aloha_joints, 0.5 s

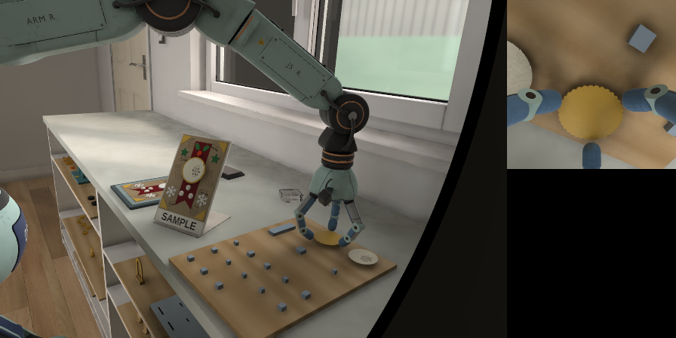R joints 26 61 57 5 55 -121, 570 -291 24, 0 0 -100, -5 100 0, 59, tips 0 -37 139, 33 19 140, -33 19 139. Torso joints 258. Base. Camera 60 -740 373, 55 78 -31, 83 -56 4
[0.450, 1.059, 0.988, 0.082, 0.960, -2.111, 0.42, 0.000, -0.037, 0.139, 0.033, 0.019, 0.140, -0.033, 0.019, 0.139, 0.258, 0.000, 0.000, 0.000]

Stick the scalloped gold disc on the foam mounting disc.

[0.449, 1.067, 0.985, 0.083, 0.954, -2.111, 0.38, 0.000, -0.036, 0.139, 0.030, 0.018, 0.139, -0.030, 0.018, 0.139, 0.258, 0.000, 0.000, 0.000]
